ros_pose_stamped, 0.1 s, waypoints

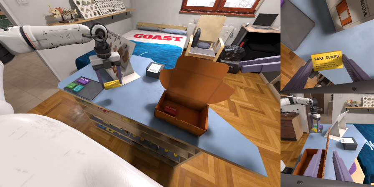R 600 -152 284, -5 91 -41, 99 0 -11, 34. L 440 382 111, 0 1 -100, 79 -61 -1, 87. Base. Head 28 46. Camera 141 38 470, 61 33 -72, 47 -88 0
right_pose: {position: {x: 0.6001, y: -0.1518, z: 0.2837}, orientation: {x: -0.614, y: -0.572, z: -0.350, w: 0.416}}
right_gripper: {position: 0.0341}
left_pose: {position: {x: 0.4399, y: 0.3824, z: 0.1111}, orientation: {x: -0.898, y: -0.440, z: -0.001, w: 0.005}}
left_gripper: {position: 0.0873}
base: {forward: 0.0000, left: 0.0000, turn_left: 0.000}
head: {pan: 0.490, tilt: 0.804}

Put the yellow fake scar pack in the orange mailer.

right_pose: {position: {x: 0.5997, y: -0.1521, z: 0.2832}, orientation: {x: -0.614, y: -0.572, z: -0.350, w: 0.417}}
left_pose: {position: {x: 0.4490, y: 0.3256, z: 0.1112}, orientation: {x: -0.937, y: -0.348, z: 0.003, w: 0.000}}
left_gripper: {position: 0.0790}
head: {pan: 0.488, tilt: 0.804}
